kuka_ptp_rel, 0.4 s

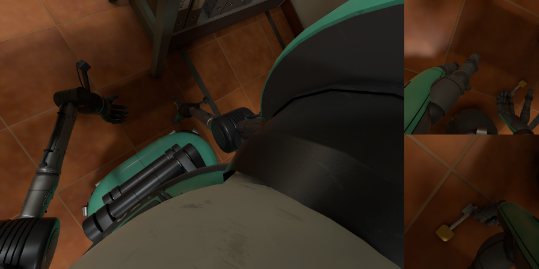R joints 25 2 13 31 19 -20 155, 318 -293 56, 70 -3 -72, -71 8 -69, 96, tips 15 -12 123, 21 106 124, 4 107 125, -12 107 121, -29 104 102. L joints 39 2 -43 62 38 -67 85, 386 -91 253, -49 -76 -42, -23 -36 91, 0, tips 65 -96 79, 23 -80 105, 5 -84 111, -13 -79 106, -32 -69 91. Torso joints 6. Base. Head -40 62. Camera 246 -41 949, -14 -30 -94, -55 -77 33

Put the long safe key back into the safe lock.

R: PTP_REL {A1 0.11, A2 1.84, A3 -0.43, A4 -1.48, A5 5.69, A6 0.40, A7 -4.70}
